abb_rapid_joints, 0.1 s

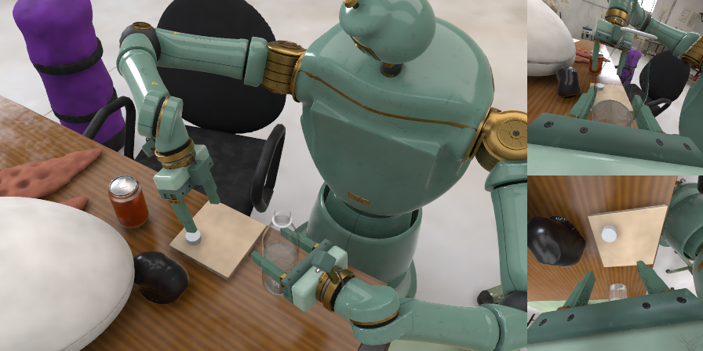R joints 131 62 -99 117 -95 89 -69, 510 -213 112, 7 35 -93, -99 -9 -11, 75. L joints 80 29 -58 99 -70 62 -74, 521 -49 135, -22 -96 -18, -97 23 0, 63. Torso joints 127. Camera 901 158 786, -58 -35 -73, -52 86 0
T_ROB_R: MoveAbsJ [131.2,62.2,-98.6,117.2,-94.6,89.3,-68.7], vmax, fine, tool0;
T_ROB_R: g_MoveTo 75.0;
T_ROB_L: MoveAbsJ [80.3,29.2,-58.0,99.0,-70.4,61.6,-73.6], vmax, fine, tool0;
T_ROB_L: g_MoveTo 62.9;
Set_torso [127.0];

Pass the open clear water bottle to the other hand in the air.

T_ROB_R: MoveAbsJ [128.0,65.8,-95.2,119.7,-90.4,82.4,-64.1], vmax, fine, tool0;
T_ROB_R: g_MoveTo 79.0;
T_ROB_L: MoveAbsJ [81.3,29.1,-57.6,98.5,-70.1,62.3,-73.3], vmax, fine, tool0;
T_ROB_L: g_MoveTo 53.1;
